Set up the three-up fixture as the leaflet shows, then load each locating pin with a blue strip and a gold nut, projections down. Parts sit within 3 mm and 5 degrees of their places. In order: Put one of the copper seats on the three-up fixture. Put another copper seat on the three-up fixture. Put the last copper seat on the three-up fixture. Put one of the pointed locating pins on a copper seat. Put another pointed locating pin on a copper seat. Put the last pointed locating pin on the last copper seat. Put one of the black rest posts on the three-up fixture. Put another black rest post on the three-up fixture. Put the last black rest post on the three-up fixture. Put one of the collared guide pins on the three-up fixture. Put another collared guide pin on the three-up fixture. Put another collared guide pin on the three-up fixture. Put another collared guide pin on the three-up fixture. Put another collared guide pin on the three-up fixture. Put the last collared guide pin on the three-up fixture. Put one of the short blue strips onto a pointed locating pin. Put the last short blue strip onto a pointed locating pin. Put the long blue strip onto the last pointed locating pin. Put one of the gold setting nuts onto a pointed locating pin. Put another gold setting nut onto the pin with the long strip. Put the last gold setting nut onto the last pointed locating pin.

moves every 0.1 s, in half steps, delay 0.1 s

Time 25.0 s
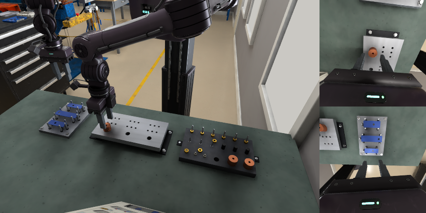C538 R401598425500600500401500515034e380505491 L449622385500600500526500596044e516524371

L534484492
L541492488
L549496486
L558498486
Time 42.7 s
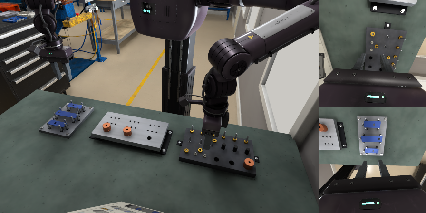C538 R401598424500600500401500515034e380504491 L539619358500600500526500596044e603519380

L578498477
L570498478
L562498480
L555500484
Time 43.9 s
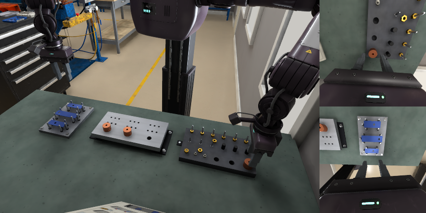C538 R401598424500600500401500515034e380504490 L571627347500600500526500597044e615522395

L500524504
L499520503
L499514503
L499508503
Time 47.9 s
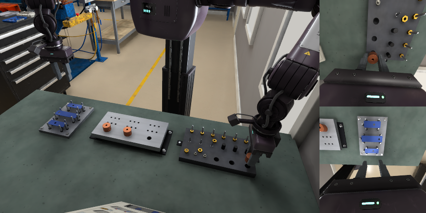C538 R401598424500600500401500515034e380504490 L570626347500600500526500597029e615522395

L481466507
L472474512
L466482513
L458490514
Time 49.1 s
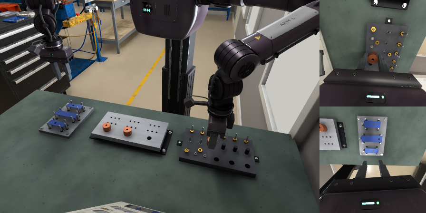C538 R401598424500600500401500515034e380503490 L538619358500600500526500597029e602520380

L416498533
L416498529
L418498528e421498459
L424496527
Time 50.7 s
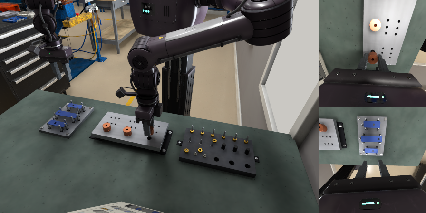C538 R401598424500600500401500515034e380504491 L489623374500600500526500597029e555524361

hold
hold
hold
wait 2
L505498502
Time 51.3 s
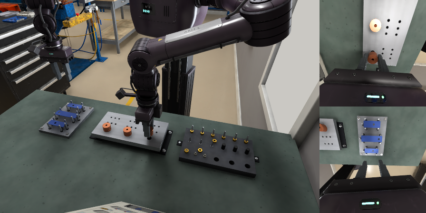C538 R401598424500600500401500515034e380504491 L489624374500600500526500597029e555525361

hold
L504498500
hold
hold
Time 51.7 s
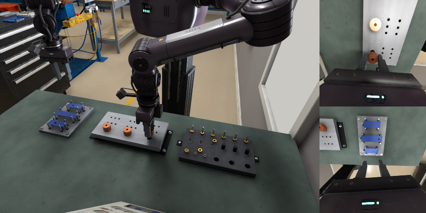C538 R401598424500600500401500515034e380504491 L489624374500600500526500597029e555525361

hold
L501500502
L498500501
L498502501
L501502502
L503504501
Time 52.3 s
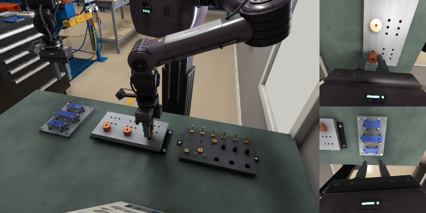C538 R401598424500600500401500515034e380504491 L489624374500600500526500597029e555525361

L503506501
L501506502
L503506501
L503506501
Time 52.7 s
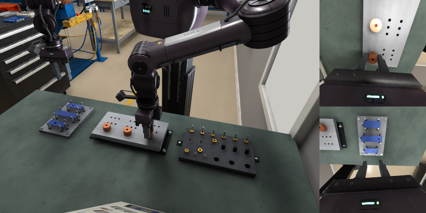C538 R401598424500600500401500515034e380504491 L489626374500600500526500596029e554526362

L503506501
L501506502
L501508502
L503508501
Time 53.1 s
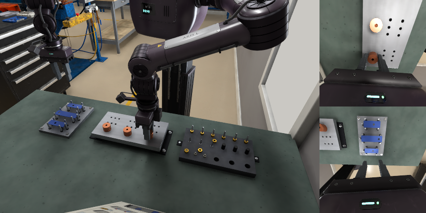C538 R401598424500600500401500515034e380504491 L489628374500600500526500597029e554527362

L503506501
L501506502
L501508502
L503508501
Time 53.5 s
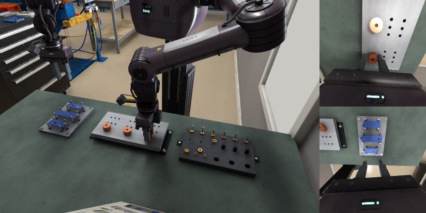C538 R401598424500600500401500515034e380504491 L489630374500600500526500597029e554528362

L503512501
hold
hold
L503508501
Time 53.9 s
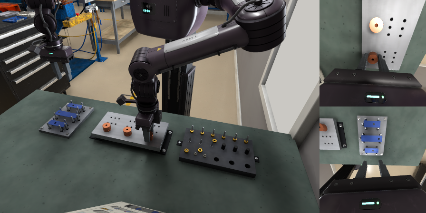C538 R401598425500600500401500515034e380504490 L489630374500600500526500597029e554528362

L503502501
L503498501
L501494502
hold
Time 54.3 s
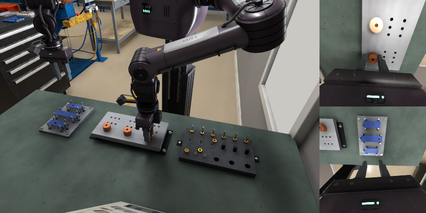C538 R401598424500600500401500515034e380504490 L489630374500600500526500597029e554528362

hold
hold
hold
hold
L501498502
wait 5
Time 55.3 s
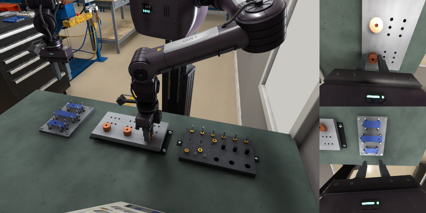C538 R401598424500600500401500515034e380504491 L489630374500600500526500597029e554528362

hold
hold
L501498502500500500514
L501498502500500500513
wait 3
L503500501
hold
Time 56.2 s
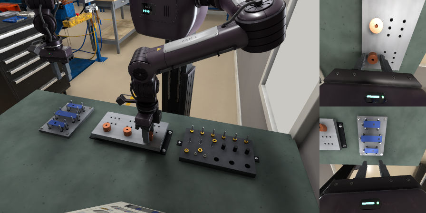C538 R401598424500600500401500515034e380504491 L488630374500600500526500597042e554528362

hold
hold
L503492501
L503486501
L503480501
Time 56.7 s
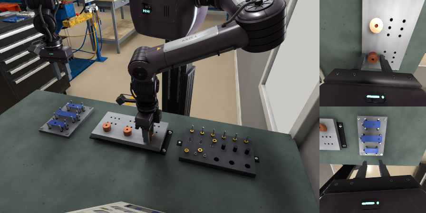C538 R401598424500600500401500515034e380504491 L488629374500600500526500597042e554528362

L504478500
L506476499
L509474500500500500476
L516476501
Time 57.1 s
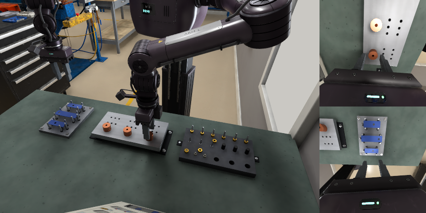C538 R401598424500600500401500515034e380504491 L489624374500600500526500597042e555526362

L526480503
L538488504
L544494503
L553498503
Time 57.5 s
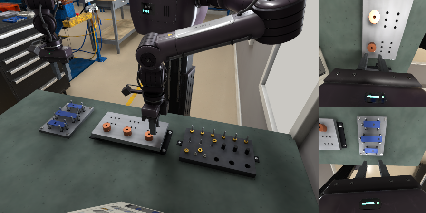C538 R401598424500600500401500515034e380504491 L495620374500600500526500596021e561524362

L561498501
L567500500
L570500501e564492520
L566500503
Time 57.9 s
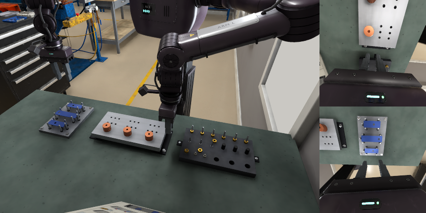C538 R401598424500600500401500515034e380504491 L509620374500600500526500596018e574523365

L561500501
L555502502
L546506502
L535514503
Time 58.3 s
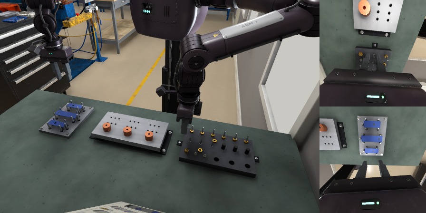C538 R401598424500600500401500515034e380504491 L521621374500600500526500596018e588522370

L525520501
L516528501
L509532500
L504528503
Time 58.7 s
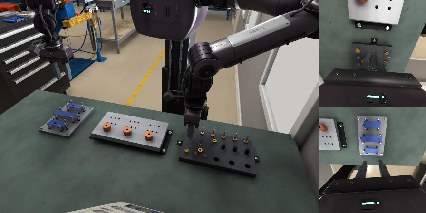C538 R401598424500600500401500515034e380504491 L526626373500600500526500597018e593524373

L502526504
L502524504
L502520504e490502494
L501514502
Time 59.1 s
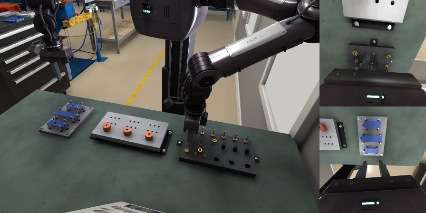C538 R401598424500600500401500515034e380504491 L527632374500600500526500596018e591526372

L498510501
hold
L501500502
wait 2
L499500503
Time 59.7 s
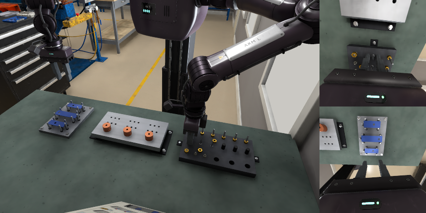C538 R401598424500600500401500515034e380504490 L526634374500600500526500596018e590527372

L499502503
L499502503
L500502504
hold
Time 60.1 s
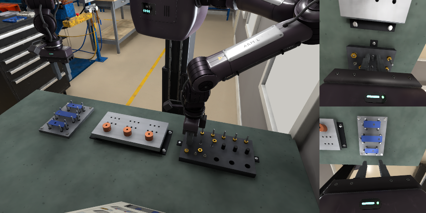C538 R401598424500600500401500515034e380504490 L526635374500600500526500597018e590527372

hold
L501498502500500500482
hold
hold
hold
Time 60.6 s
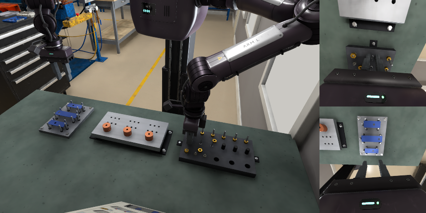C538 R401598424500600500401500515034e380504490 L526635374500600500526500597008e590527371

hold
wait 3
L503496501
L501490502
L502484504
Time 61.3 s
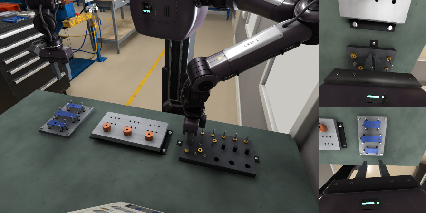C538 R401598424500600500401500515034e380504490 L526635374500600500526500596005e590527372

L502482504
L501480502
L501476502
L501470502
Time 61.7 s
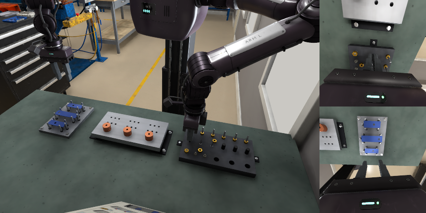C538 R401598424500600500401500515034e380504490 L526631374500600500526500596005e591526372

L501466502
L494462501
L488458504
L479460504
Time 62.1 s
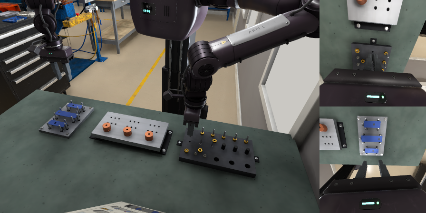C538 R401598424500600500401500515034e380504490 L525624374500600500526500597005e592523373

L471468505
L461478506e456488475
L451486509
L442494509
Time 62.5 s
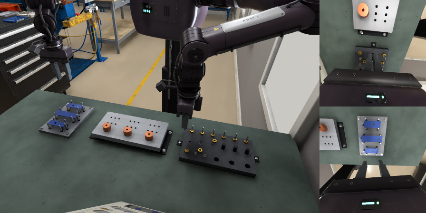C538 R401598424500600500401500515034e380504490 L519617375500600500526500596005e587521370

L433498514
L426498513
L419498512e412498477
L413500514e401484481
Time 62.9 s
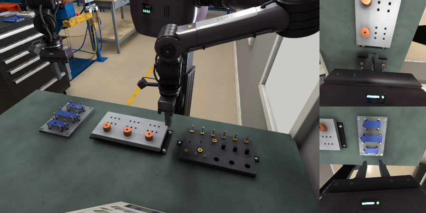C538 R401598424500600500401500515034e380504490 L504616377501600500526500597005e571521364

L411500515
L410498512e404496497
L409498510
L413498510
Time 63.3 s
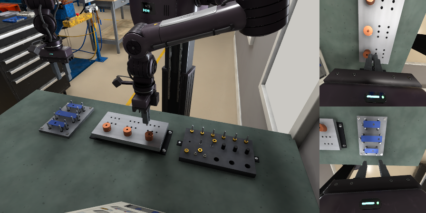C538 R401598424500600500401500515034e380503490 L484616380501600500526500597005e549519361

L420498514
L428498512
L437500512e433492518
L441500512e435478522
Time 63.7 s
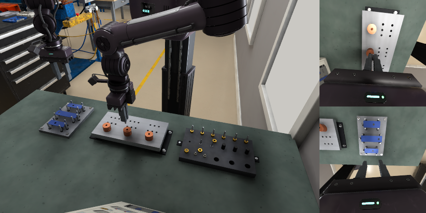C538 R401598424500600500401500515034e380504491 L465616383501600500526500597005e531521364

L446498509
L454500507
L465506506
L476510505
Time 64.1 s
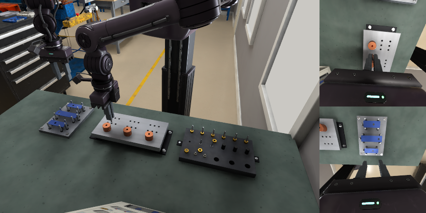C538 R401598425500600500401500515034e380503490 L452616385501600500526500597005e518519369

L486514503
L496514500
L501510502
L504504503
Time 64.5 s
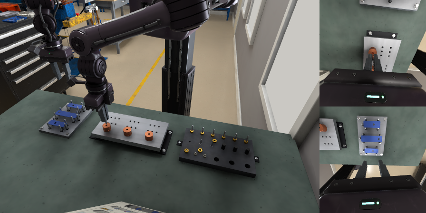C538 R401598424500600500401500515034e380503490 L448619385501600500526500597005e514521372

L503500501
hold
hold
hold
hold
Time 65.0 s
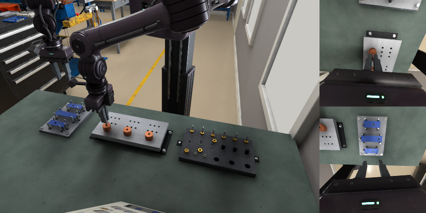C538 R401598424500600500401500515034e380503490 L448620385500600500526500597005e514521372

hold
hold
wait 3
L502500499
hold
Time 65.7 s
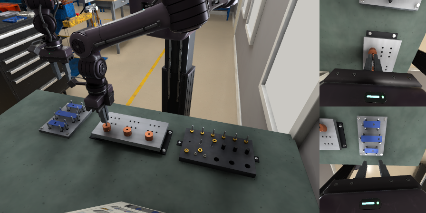C538 R401598424500600500401500515034e380503490 L448620385500600500526500597005e514521372

L501500502
L501502502
L503506501
L505508502
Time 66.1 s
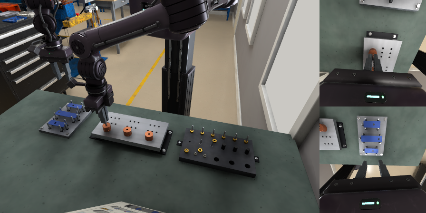C538 R401598424500600500401500515034e380503490 L447621385500600500526500597005e514522372

L504508503
L503508501
L503506501
L503504501
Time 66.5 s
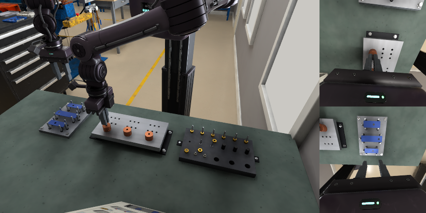C538 R401598424500600500401500515034e380503490 L447623385500600500526500597005e513523372

hold
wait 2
L503500501
L504502503
L504504503
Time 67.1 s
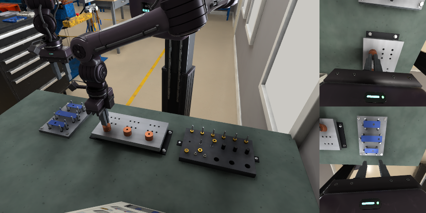C538 R401598424500600500401500515034e380503490 L447623385500600500526500597005e513523372

L504506503
L503506501
L503506501
L503508501
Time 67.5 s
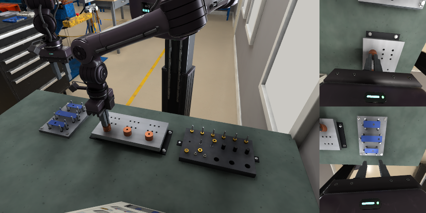C538 R401598424500600500401500515034e380503490 L447624385500600500526500597005e513524372

L503510501
hold
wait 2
L503506501
L503502501
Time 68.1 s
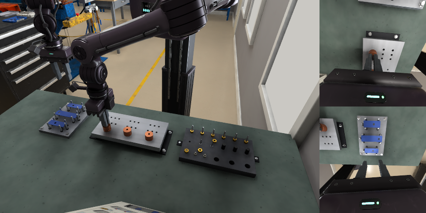C538 R401598425500600500401500515034e380503490 L447624385500600500526500597005e513524373

L503498501
L503496501
L503494501
hold
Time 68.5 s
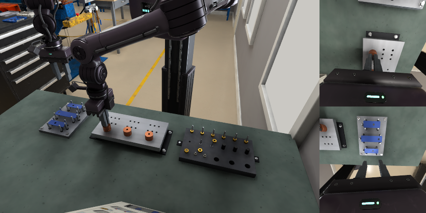C538 R401598424500600500401500515034e380503490 L447624385501600500526500596005e513524372

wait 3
L503500501
hold
L503502501
L503506501
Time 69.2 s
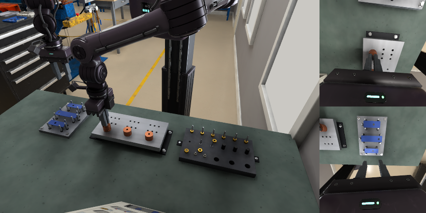C538 R401598424500600500401500515034e380503490 L447624385500600500526500597005e513524372

L503508501
L503510501
L503514501e491502504
L503516501
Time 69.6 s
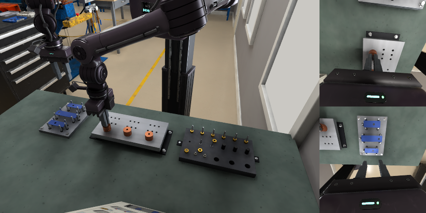C538 R401598425500600500401500515034e380503490 L447624385500600500526500597005e513524373

L504518500
hold
hold
hold
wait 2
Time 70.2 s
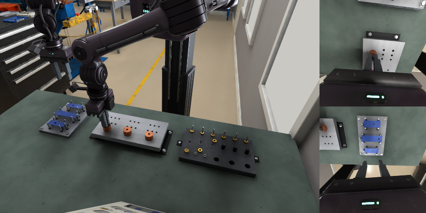C538 R401598425500600500401500515034e380504490 L447625385500600500526500597005e513524373

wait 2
L504512500
L503508501
L503504501
L503500501
L502498499
L502498499498500501514
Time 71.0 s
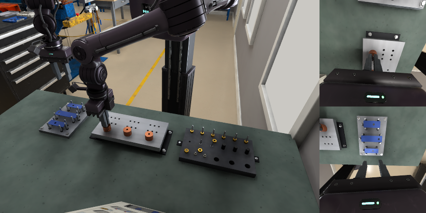C538 R401598424500600500401500515034e380504490 L447625385500600500526500596005e513523373

L503498501498500501513
hold
hold
hold
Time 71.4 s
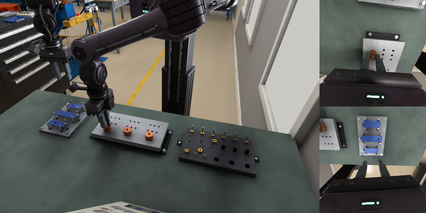C538 R401598424500600500401500515034e380504491 L447625385500600500526500596019e513523373

hold
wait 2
L503496501
L503490501
L503484501
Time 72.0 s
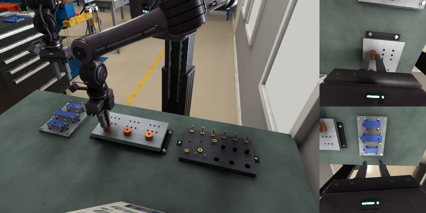C538 R401598424500600500401500515034e380504491 L447625385500600500526500596018e513523373

L503480501
L503478501
L505478502
L509476500
